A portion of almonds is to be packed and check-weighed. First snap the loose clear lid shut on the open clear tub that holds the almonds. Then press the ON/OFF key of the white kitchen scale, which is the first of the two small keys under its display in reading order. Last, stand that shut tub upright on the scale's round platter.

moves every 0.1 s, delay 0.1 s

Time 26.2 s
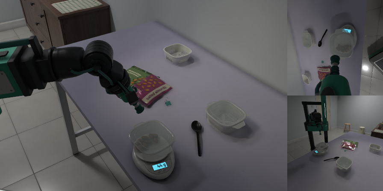C538 R499625387550587503435540435040e450586385

hold
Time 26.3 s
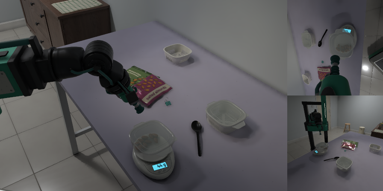C538 R499625387550587503435539435040e450586385

done
